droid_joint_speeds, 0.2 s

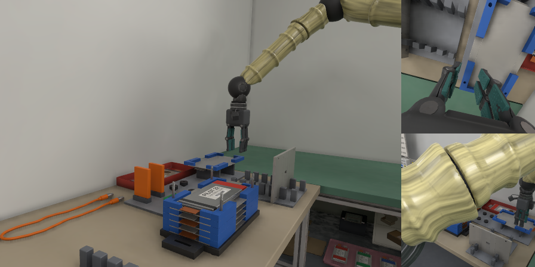R joints 123 44 20 96 -63 -46 -47, 741 -442 948, -1 0 -100, 96 -29 -1, 40. Torso joints 773. Base. Camera 596 612 1130, 27 -96 -13, -96 -27 3

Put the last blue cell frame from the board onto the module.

[-0.02, 0.00, 0.00, -0.01, 0.00, 0.01, 0.00, 0.64, 0.000, 0.000, 0.000, 0.00]
